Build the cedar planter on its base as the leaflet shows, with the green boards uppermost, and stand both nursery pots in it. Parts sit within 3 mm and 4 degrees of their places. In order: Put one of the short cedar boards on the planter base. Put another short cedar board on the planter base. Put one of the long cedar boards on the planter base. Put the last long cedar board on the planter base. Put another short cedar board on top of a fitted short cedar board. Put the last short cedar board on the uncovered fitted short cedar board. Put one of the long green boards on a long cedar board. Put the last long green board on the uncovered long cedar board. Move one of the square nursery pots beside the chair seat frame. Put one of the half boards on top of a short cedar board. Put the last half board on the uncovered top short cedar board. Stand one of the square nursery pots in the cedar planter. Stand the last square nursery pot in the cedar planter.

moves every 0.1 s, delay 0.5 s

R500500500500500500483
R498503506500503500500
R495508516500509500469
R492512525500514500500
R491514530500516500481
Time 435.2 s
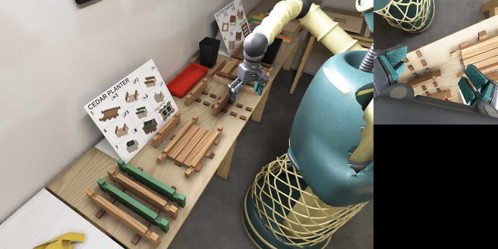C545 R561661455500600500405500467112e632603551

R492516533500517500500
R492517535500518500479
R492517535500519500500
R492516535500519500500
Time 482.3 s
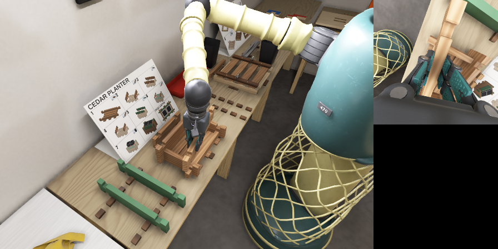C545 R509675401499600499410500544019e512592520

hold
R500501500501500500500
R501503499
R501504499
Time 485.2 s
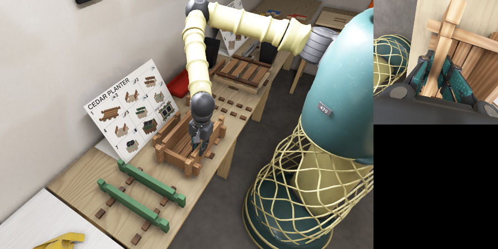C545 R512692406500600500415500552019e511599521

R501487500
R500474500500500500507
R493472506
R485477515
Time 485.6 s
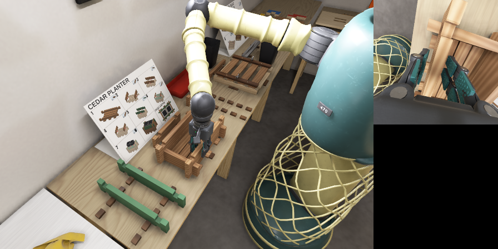C545 R512692406500600500415500552039e511599521

R475487525
R467495533e513504531
R465499537e514509533
R464500539
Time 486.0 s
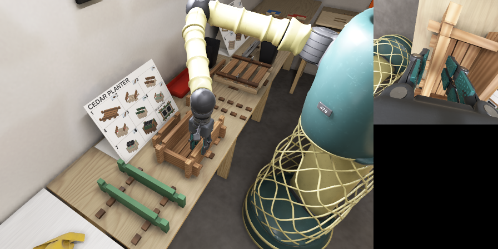C545 R512686406500600500415500552039e512596522

R466500540501499501500
R467501540
R467503538
R468506535500500500500e511509519
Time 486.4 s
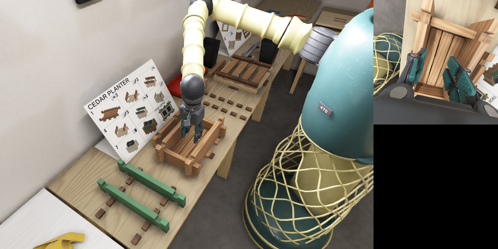C545 R501680416500600500415500552046e517594532

R475513526e506510511
R484518516e502509505
R492513507
hold
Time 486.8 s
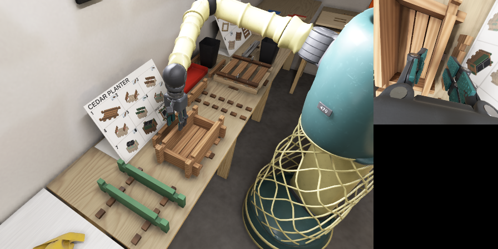C545 R486680434500600500414500551046e523597545

hold
hold
hold
hold
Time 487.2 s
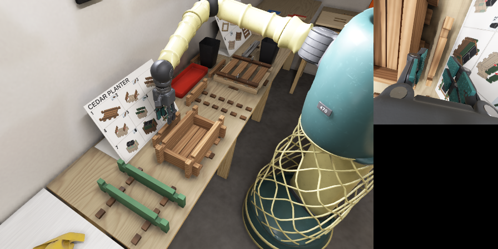C545 R474686446501600500414501551046e526601551

R501500499
R501500498
hold
hold
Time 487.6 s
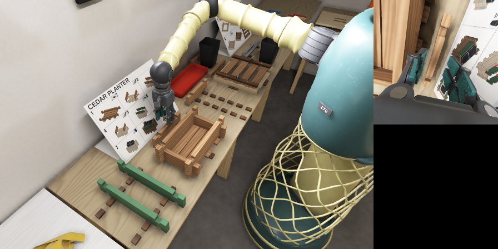C545 R474686447500600500414500551046e526601551

hold
R501510501500500500493
R502521502
R502526502
R501525502
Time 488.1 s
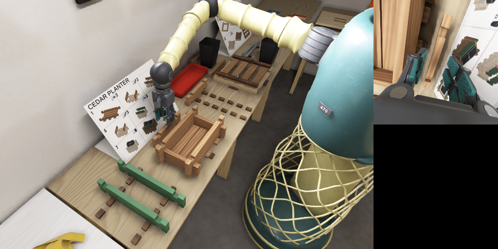C545 R474687446500600500414500551046e526601551

R501520500
R501514500
R500507500
hold
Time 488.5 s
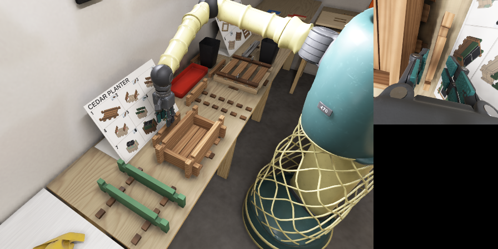C545 R475693447500600500414500551039e526604550

hold
R501499499500500500461
hold
hold
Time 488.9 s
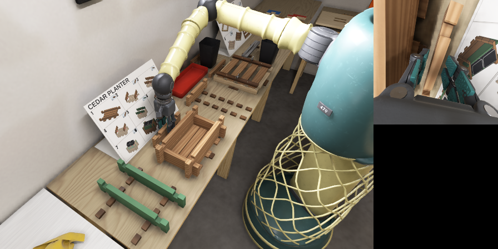C545 R475700447500600500414500551039e525605550

hold
hold
hold
R501486502500501500500
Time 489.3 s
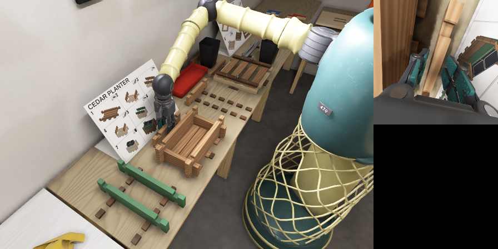C545 R475701447500600500414500551031e525606550

R503472506500503500500
R508467517500508500500e516494521
R512470528501513500500e523498530
R515471536500519500500
R518470539500524500500
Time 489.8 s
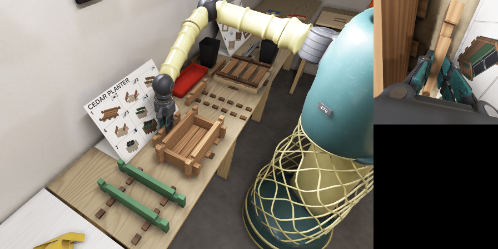C545 R475701447501600500414500552018e525605550

R522472537501527499500
R525473532501528499500
R525473524501528499500
R526475516500528499500
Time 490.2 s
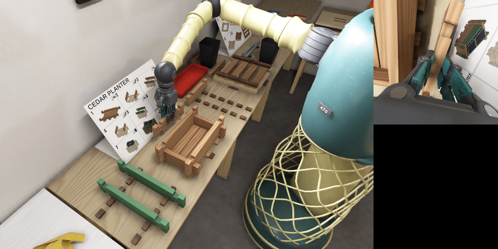C545 R478687457499600500423500564018e535603563

R528482506500529499500
R530489498501529499500
R531492489501529499500
R532493481500528500500
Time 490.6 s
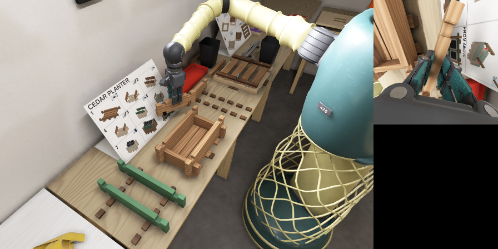C545 R487676471499600500450500587018e546604574

R534493473500528500500
R535494467500528499500e483492485
R531499466500524499500
R525505470500518499500
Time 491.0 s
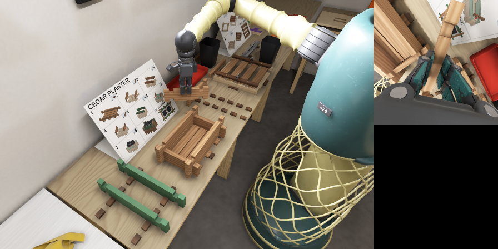C545 R500668474500600500497500600018e555605581

R516513480499511499500
R508519489499506500500
R503513495
R501504498
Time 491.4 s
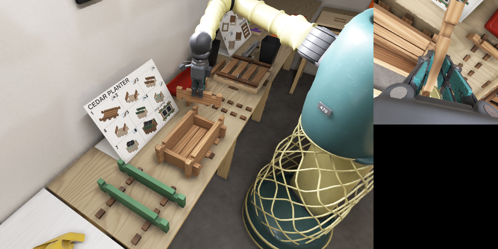C545 R515665462500600501539500592018e549601576

hold
hold
hold
R499502500
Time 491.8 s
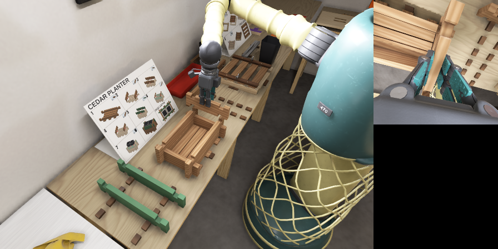C545 R521671455500600500552500585018e545600572

R498504500
R498504499
R498504499
R499505500
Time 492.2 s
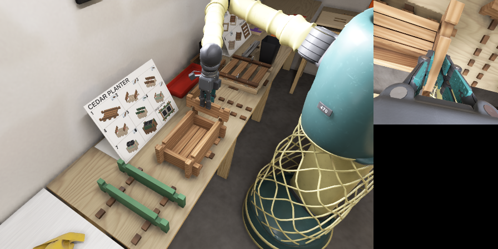C545 R521672454500600500552500585018e544601572

R500505500
R500505499
R500505499
R500505499
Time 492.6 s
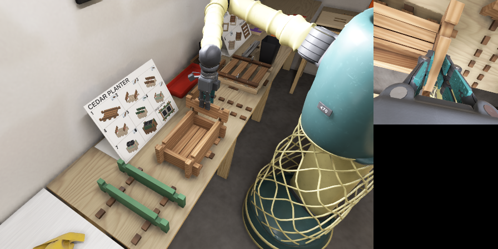C545 R520673454500600500552500585018e544601571

R499505499
R499505499
R499505499
R499506500
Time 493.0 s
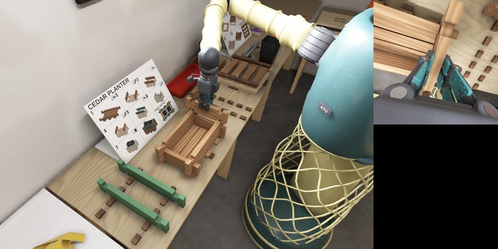C545 R520676454500600500552500585018e544601571

R499507500
R500500499500500500500
hold
hold
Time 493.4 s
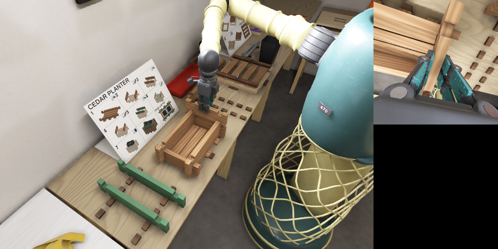C545 R519678454500600500552500585018e543602571

R500500500500500501500
hold
hold
R500499499
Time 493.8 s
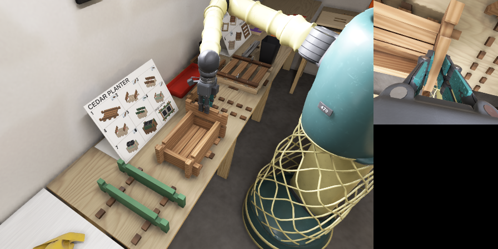C545 R520678454501600500552500585018e543602571

R500498499
R500496500
R500495500500499501500
R501497500501499502500
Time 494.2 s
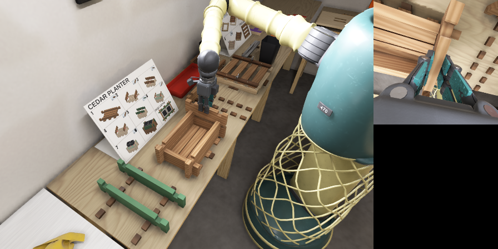C545 R519678454501600500552500585018e543602571

R501501499
R501504499
R501505500
R500506501
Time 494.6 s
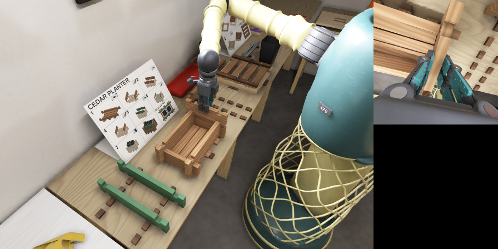C545 R519677454500600500552500585018e543602571

R500508501
R500500499500500500500
R500499500501500500500
hold
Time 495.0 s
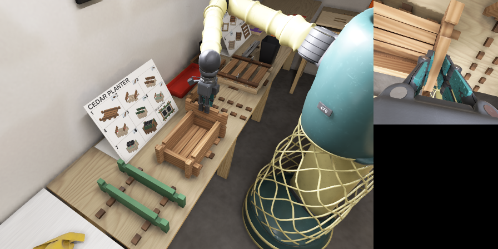C545 R520678454500600501551500586018e543601570

hold
hold
hold
hold
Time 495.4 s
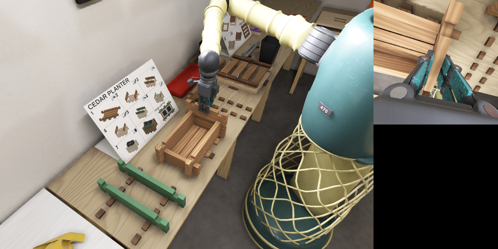C545 R519678454500600500552500586019e543602570

R501498499500499501500
R501495499
R501494499
R501496499501500501500
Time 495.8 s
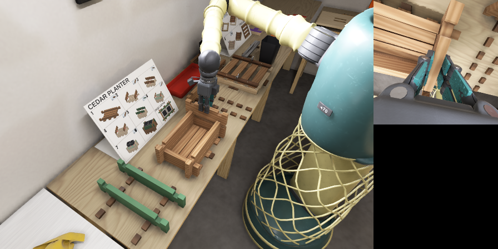C545 R520678454500600501552499586018e543601570

R501500498
R501503498
R500505499
R500505500
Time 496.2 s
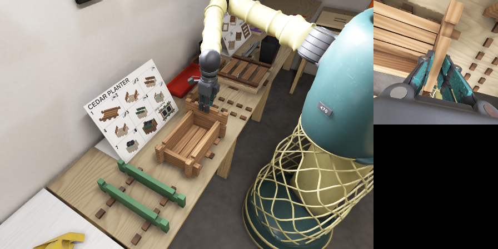C545 R520677454499600501551500586018e543601570

R501505500
R501505499500500501500
R500505499
R500505499
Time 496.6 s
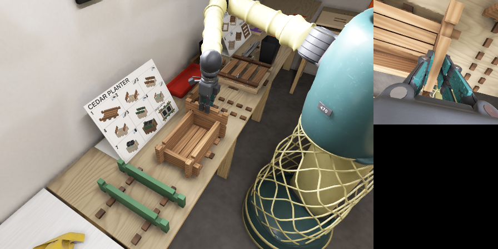C545 R520678454498600502551499586018e542601570

R500505499
R500505499
hold
hold
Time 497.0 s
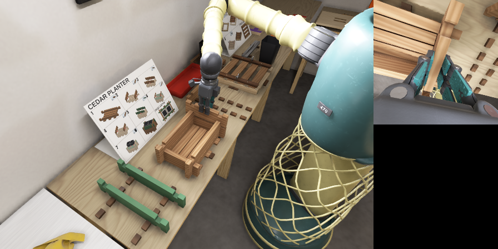C545 R520680454497600502551500586018e542601570

R500499499500500500500
hold
hold
hold
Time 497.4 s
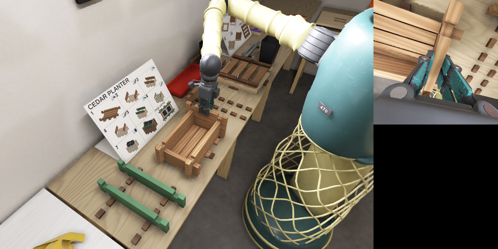C545 R520682454498600501551500586018e542602569

R500500499500500500520
hold
hold
hold
hold
